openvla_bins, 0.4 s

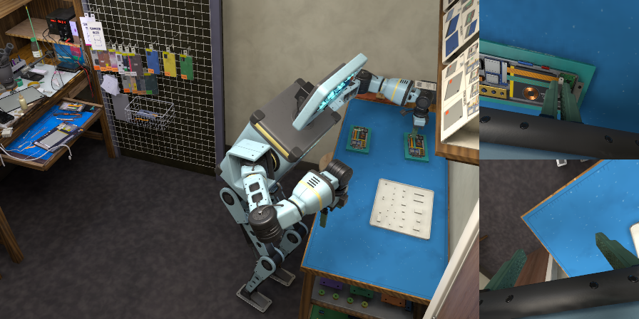R 336 201 1730, 0 76 65, 61 -51 60, 110. L 871 -125 2359, -1 76 65, 23 -63 74, 7. Base. Camera 2329, 0 -76 -65

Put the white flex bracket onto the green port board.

128 128 128 128 128 128 255 128 131 131 128 128 128 16 128 128 128
